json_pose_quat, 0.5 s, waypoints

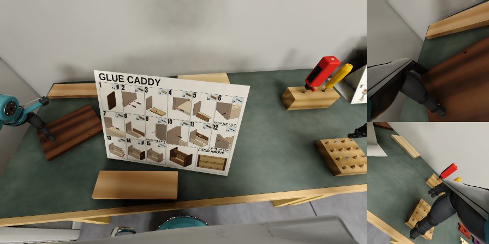R 271 -506 954, 0 0 -100, 100 0 0, 96, tips 15 -12 123, 21 106 124, 4 106 125. L 504 483 828, -13 -14 -98, -67 -72 19, 96, tips 16 12 123, 21 -104 125, 4 -106 125. Base. Head -5 55. Camera 144 -6 1343, 57 -5 -82, -9 -100 0
{"right": {"position": [0.271, -0.506, 0.954], "rotation": [0.000, 0.707, 0.707, 0.000], "gripper": 0.096, "thumb": [0.015, -0.012, 0.123], "index": [0.021, 0.106, 0.124], "middle": [0.004, 0.106, 0.125]}, "left": {"position": [0.504, 0.483, 0.828], "rotation": [0.088, 0.926, -0.365, -0.035], "gripper": 0.096, "thumb": [0.016, 0.012, 0.123], "index": [0.021, -0.104, 0.125], "middle": [0.004, -0.106, 0.125]}, "base": [0.000, 0.000, 0.000], "head": [-0.086, 0.959]}

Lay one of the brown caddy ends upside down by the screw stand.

{"right": {"position": [0.271, -0.506, 0.953]}, "left": {"position": [0.463, 0.471, 0.828], "rotation": [0.091, 0.949, -0.299, -0.031], "index": [0.021, -0.106, 0.124], "middle": [0.004, -0.105, 0.125]}, "base": [0.000, 0.001, 0.000], "head": [-0.084, 0.959]}
